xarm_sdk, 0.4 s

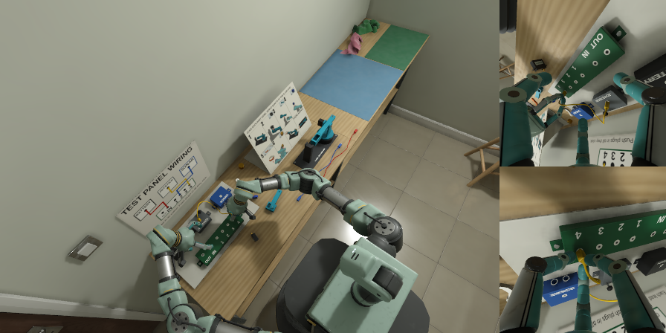R 596 -5 889, 20 30 -93, 48 80 36, 12, tips 0 -21 146, 9 7 147, -8 7 146. L 597 183 974, -12 -39 -92, 28 87 -40, 104, tips 0 60 147, 52 -30 147, -52 -30 146. Base. Camera 142 212 2069, 41 -34 -85, -75 -65 -10
right.set_servo_cartesian([595.7, -5.3, 888.5, 158.9, 0.8, 148.5])
right.set_gripper_position(74)
right.move_thumb(0.0, -21.0, 146.4)
right.move_index(8.9, 6.5, 146.9)
right.move_middle(-8.3, 6.6, 146.3)
left.set_servo_cartesian([597.3, 183.5, 973.8, -156.2, 0.3, 162.4])
left.set_gripper_position(620)
left.move_thumb(0.0, 59.8, 146.7)
left.move_index(51.9, -29.8, 147.0)
left.move_middle(-51.9, -29.5, 146.2)
base.move(0.0, 0.0, 0.0)

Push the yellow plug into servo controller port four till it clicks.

right.set_servo_cartesian([594.5, -6.5, 881.6, 160.1, 0.2, 148.4])
right.set_gripper_position(0)
right.move_index(-1.4, -2.7, 141.9)
right.move_middle(-3.7, -2.6, 146.1)
left.set_servo_cartesian([598.3, 183.5, 973.1, -156.2, 0.2, 162.4])
left.set_gripper_position(624)
left.move_thumb(0.0, 59.9, 146.8)
left.move_index(51.9, -29.9, 146.5)
left.move_middle(-52.2, -29.7, 146.2)
base.move(0.1, 0.1, 0.0)
